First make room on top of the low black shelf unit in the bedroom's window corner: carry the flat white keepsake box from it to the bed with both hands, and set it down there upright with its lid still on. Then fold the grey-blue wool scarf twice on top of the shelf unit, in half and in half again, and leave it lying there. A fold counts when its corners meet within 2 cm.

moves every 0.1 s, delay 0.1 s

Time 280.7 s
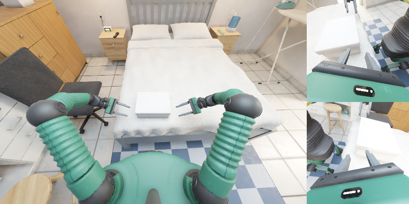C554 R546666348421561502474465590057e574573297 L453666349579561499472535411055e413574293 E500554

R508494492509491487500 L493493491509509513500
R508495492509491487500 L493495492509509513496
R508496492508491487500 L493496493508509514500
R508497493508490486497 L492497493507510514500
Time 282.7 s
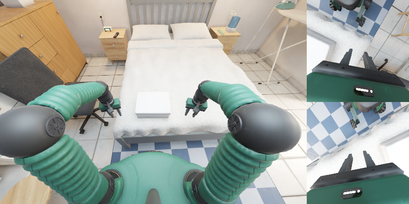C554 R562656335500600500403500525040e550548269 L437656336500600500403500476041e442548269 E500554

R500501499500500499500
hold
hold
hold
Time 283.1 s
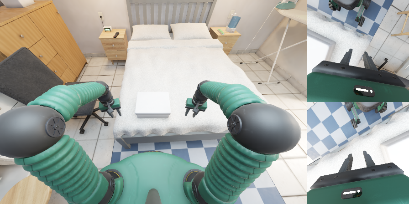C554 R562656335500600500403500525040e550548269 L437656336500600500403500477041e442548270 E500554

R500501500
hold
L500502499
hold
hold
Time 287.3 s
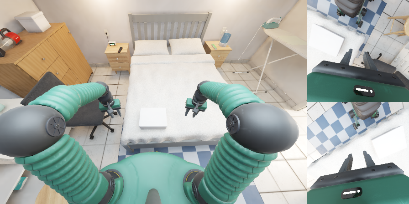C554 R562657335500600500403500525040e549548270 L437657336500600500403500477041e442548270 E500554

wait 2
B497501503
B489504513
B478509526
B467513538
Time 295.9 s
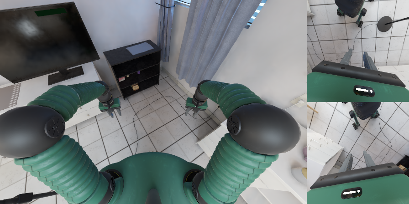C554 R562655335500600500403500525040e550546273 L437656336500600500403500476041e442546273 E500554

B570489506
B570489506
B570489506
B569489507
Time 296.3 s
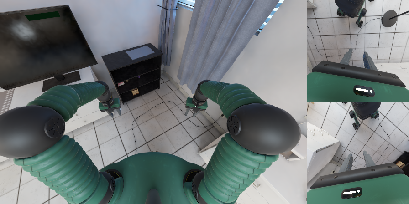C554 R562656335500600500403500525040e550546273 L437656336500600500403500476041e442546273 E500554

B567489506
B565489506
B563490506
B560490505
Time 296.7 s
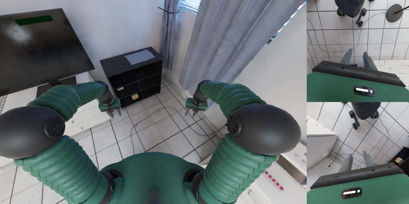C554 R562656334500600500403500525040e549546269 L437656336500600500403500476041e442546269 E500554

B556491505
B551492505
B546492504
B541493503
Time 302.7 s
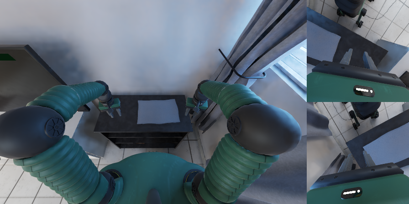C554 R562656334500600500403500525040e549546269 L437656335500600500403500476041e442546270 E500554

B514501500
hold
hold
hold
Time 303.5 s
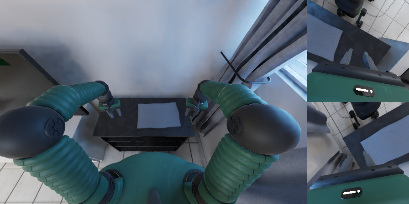C554 R562656334500600500403500525040e549546269 L437656336500600500403500477041e442546269 E500554

R499502504500504500500 L503502504500496500500
R498506512500508500500 L506506511500491500500
R497510520500513500500 L509510518500486500500
R496512524500516500500 L512512522499483500500
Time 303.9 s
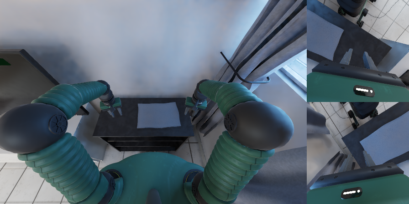C554 R562657337500600500405501531040e549548273 L438657339500600500404500470041e442547273 E500554

R496513525500517500500 L514513523499482500500
R496513525500517500500 L513513523500481500500
R495513525500517500500 L513513523501481500500
R495513526500517500500 L513513523501481500500
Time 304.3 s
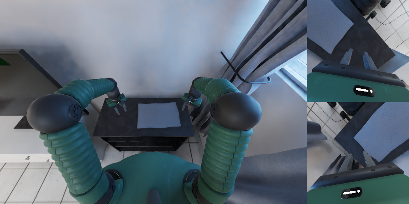C554 R560663348500600498416501554040e547554283 L443663348500600498416499446041e443553283 E500554

R495514526500518500500 L513513523500481500500
R496514526500518499500 L513513524500481500500
R495513526500517499500 L513513524500482501500
R496513525501517500500 L513513523500482501500
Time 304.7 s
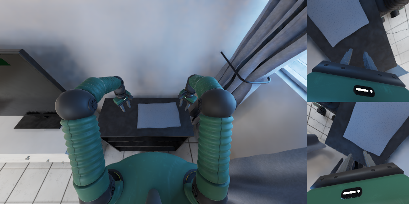C554 R558670359500600497433503574040e545563294 L449670358500600497435498424041e446561293 E500554

R496513525501517500500 L513513523500481500500
R496513526500517499500 L513512523501481500500
R495514526500517499500 L513513523501481500500
R495514525501517499500 L513513524500481501500
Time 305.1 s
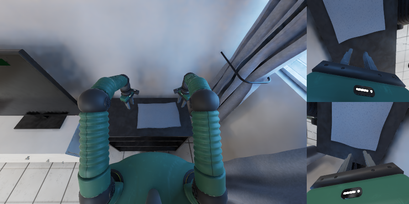C554 R557676371500600496454504589040e543574304 L455676369500600496459497409041e451570302 E500554

R495513525501517500500 L513513524500482501500
R496513526500518500500 L513513523500482501500
R496516526500517499500 L512515522500482500500
R496519523500515499500 L512518521500483500500
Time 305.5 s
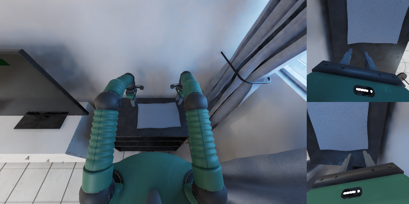C554 R555682382500600495479505598040e543589312 L461682379500600495486495401041e456583310 E500554

R497522515501511500500 L508522514501488501500
R499524507501506500500 L504525507501494500500
R499522502 L501522502501498500500
R499518499 L500518499
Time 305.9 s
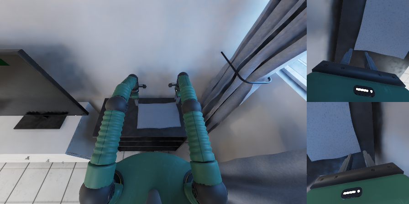C554 R553692389500600494496506600040e546608316 L464692385500600494504494400041e458597315 E500554

R500510498 L500510499
R500502498
hold
hold
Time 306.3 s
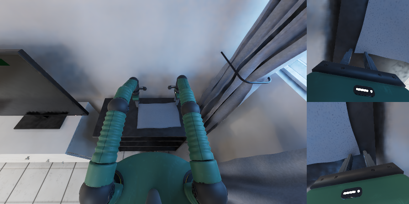C554 R553698390500600495496505600040e546612317 L464698386500600495504495400041e458601316 E500554

L499498498
hold
hold
R499498497
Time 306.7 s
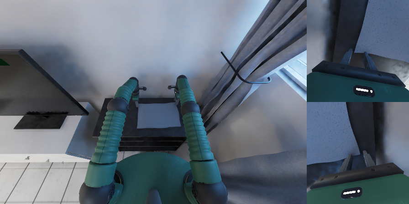C554 R553698390500600495496505600040e546611317 L464698386500600495504495400041e458601316 E500554

hold
hold
hold
R500499497 L501499499
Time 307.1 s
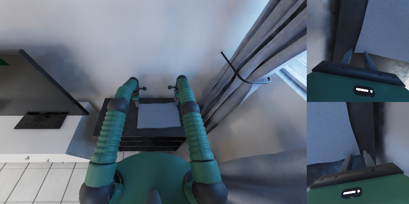C554 R553697390500600495496505600040e546611317 L464697386500600495504495400041e458601316 E500554

R501501495 L502501499
R501502494 L502502499
R500502496 L501503498
R499502498 L500503498
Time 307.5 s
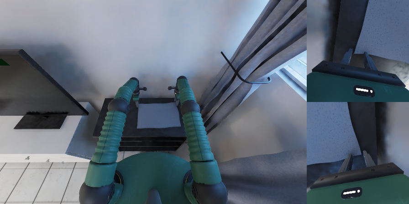C554 R553699389500600495496505600040e545609317 L465699386500600495504495400041e459602316 E500554

R500503498 L500503498
R500502498 L500503498
R500502498 L500503498
R500502498500500500496 L500503498500500500494
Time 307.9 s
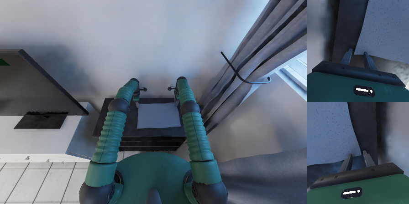C554 R553700389500600495496505600040e545610317 L465700386500600495504495400041e459603317 E500554

R500502497
R500502497500500500494 L500503498500500500493
R500503498 L500503499
R500503499501500500493 L500503499501500500493
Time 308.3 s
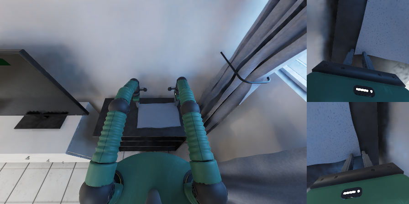C554 R553700389500600495496505600030e545610318 L465700386500600495504495400030e459603317 E500554

hold
R500503498500500500494 L500503499500500500494
L500503498
R500504497500500500494 L500503497500500500494
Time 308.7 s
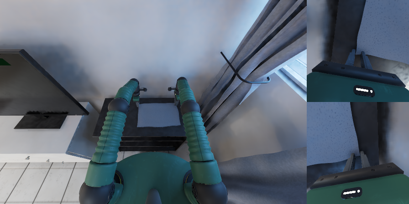C554 R553700389500600495496505600021e545609317 L465700386501600495504495400021e459602317 E500554

hold
R500503497500500499491 L500504497500500500491
R500503497499500499491 L500503497499500501491
R501504496499500500494 L499504496499500501493
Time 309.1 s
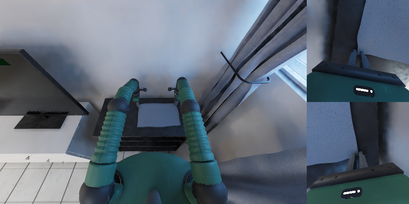C554 R553700388500600496495504600012e545607317 L465700386501600496504496400013e459601317 E500554

R501504496500500500494 L499504496500500500493
L500503497500500500500
R500504497
hold
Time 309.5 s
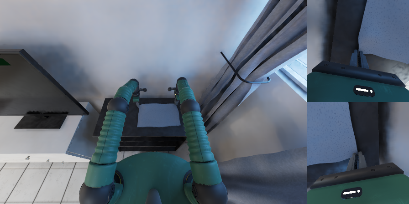C554 R554699388500600496495504600009e544606317 L465700385501600496504496400007e459600317 E500554

hold
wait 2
R501497494 L500497494500500501500
R502490490501501501500 L501490491501500501500
R502485488 L501483489502500501500
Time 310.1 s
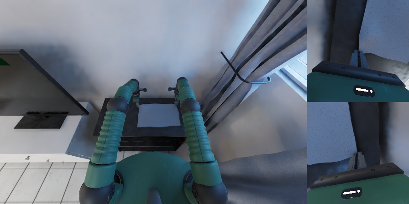C554 R554698386500600496496504600006e544601315 L466698383500600496504496400004e459596314 E500554

R502481488502501500500 L501479488502501501500
R501482490 L501481490502501501495
R500486492501500500500 L501487492
R500493495 L501493496
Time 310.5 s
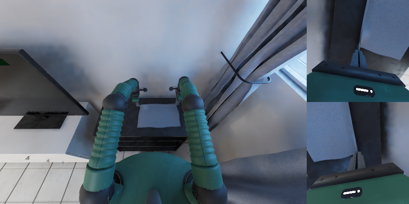C554 R554692382500600499497501600004e542592313 L466692380499600499503499400002e460587311 E500554

R500497498 L500497498500500500500
hold
hold
hold
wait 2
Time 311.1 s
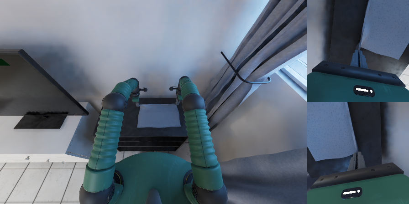C554 R554691382500600498497502600004e542590312 L466691379499600499504499400002e460585310 E500554

hold
R500499500 L500497499
L499496499
R500498500
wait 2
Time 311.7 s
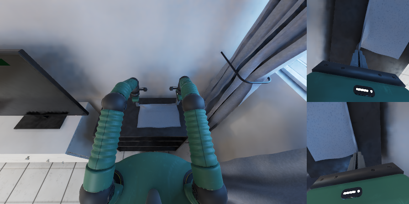C554 R554691382500600498497502600004e542591312 L466690379499600499504499400002e460585310 E500554

hold
hold
Le507504501
R500498498 L500498498e511503500
R501492493502500500500 L501492495502500500500e509493495
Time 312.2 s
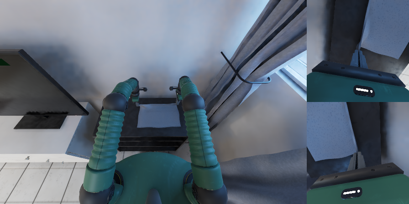C554 R554691382500600498497502600004e542591312 L466690379499600499504499400002e461585310 E500554

R502484487504500500500 L502485489504500500500
R502475479507500500500 L502476482506500500500
R503470473508500500500 L502471477508500500500
R504471469509500500500 L504471473508500500500
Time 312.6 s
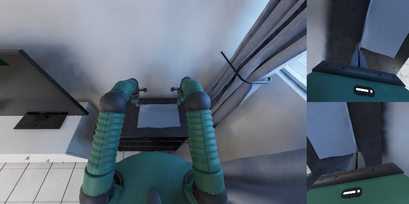C554 R555682374499600508497492600004e540574303 L467682372500600508504508400002e464571300 E500554

R505475467509500500500 L504476471508500500500
R504484464509500500500 L505484469509500501500
R504492462509500500500 L504492467510500501500
R505501462508500500500 L504500467509500501500
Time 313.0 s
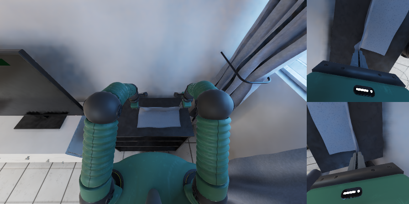C554 R557675362499598521497479598004e542560291 L468675361499598520504520402002e465559289 E500554

R505509465507500500500 L504508469508500501500
R504515470506500500500 L504515473507500501500
R504518474506500501500 L504519476506500500500
R504519476505500501500 L503519479506500500500
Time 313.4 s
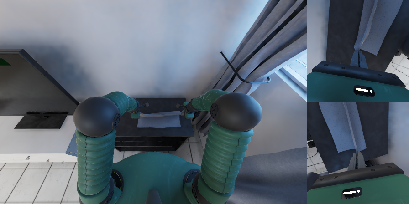C554 R558680348499595531496468595004e547553281 L470680349499595531504531405002e467553280 E500554

R504519477505500500500 L503519480505500500500
R503517479504500500500 L502517481504500500500
R503515481503500500500 L502516483503500500500
R502514484 L502515485502500500500
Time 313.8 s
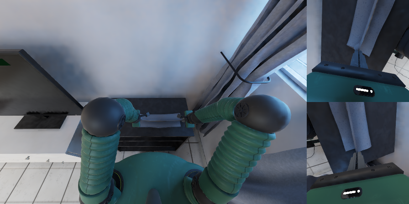C554 R560688339499593538497462593004e562554280 L471688341499593538504538407002e469554280 E500554

R501513485501500501500 L501514486
R500512487 L500512487e501506508
R500510488501500500524 L501510489501500500525e500506508
R500506492 L500506493
